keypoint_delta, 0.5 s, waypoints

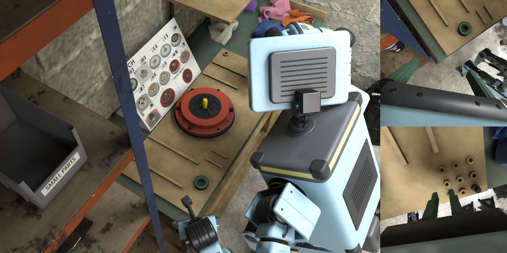R 338 1143 1080, 0 100 0, 62 0 78, 24. L 11 1083 381, -9 88 47, 98 0 19, 110. Base. Camera 1237, 0 82 57, 100 0 0

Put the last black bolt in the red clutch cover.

R588515549503500495496500500 L500500500500500500500500500 B500500500
